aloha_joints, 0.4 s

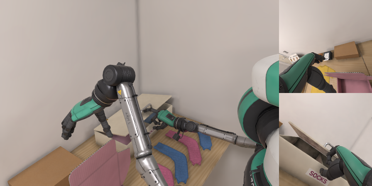R joints -20 23 32 93 67 -2 -36, 420 -599 96, 64 -32 -70, 62 -32 72, 37, tips 15 26 125, 19 35 73, 4 122 123, -9 33 67, -20 34 62. L joints 77 -16 -35 71 10 -110 40, 547 -96 430, 0 0 -100, -100 0 0, 96, tips 15 12 123, 21 -106 124, 4 -106 125, -13 -107 122, -28 -104 102. Torso joints 322. Base. Camera 300 486 913, 14 -85 -50, -99 -15 -3
[1.345, -0.287, -0.607, 1.233, 0.169, -1.914, 0.704, 1.00, 0.015, 0.012, 0.123, 0.021, -0.106, 0.124, 0.004, -0.106, 0.125, -0.013, -0.107, 0.122, -0.028, -0.104, 0.102, -0.348, 0.401, 0.563, 1.624, 1.175, -0.039, -0.635, 0.38, 0.015, 0.026, 0.125, 0.019, 0.035, 0.073, 0.004, 0.122, 0.123, -0.009, 0.033, 0.067, -0.020, 0.034, 0.062, 0.322, 0.000, 0.000, 0.000]

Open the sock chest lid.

[1.345, -0.288, -0.607, 1.233, 0.169, -1.914, 0.704, 1.00, 0.015, 0.012, 0.123, 0.021, -0.106, 0.124, 0.004, -0.106, 0.125, -0.013, -0.107, 0.122, -0.028, -0.104, 0.102, -0.006, 0.266, 0.787, 1.712, 0.716, -0.579, -0.471, 0.42, 0.015, 0.026, 0.125, 0.019, 0.035, 0.072, 0.005, 0.130, 0.119, -0.009, 0.033, 0.067, -0.019, 0.034, 0.062, 0.322, 0.000, 0.000, 0.000]
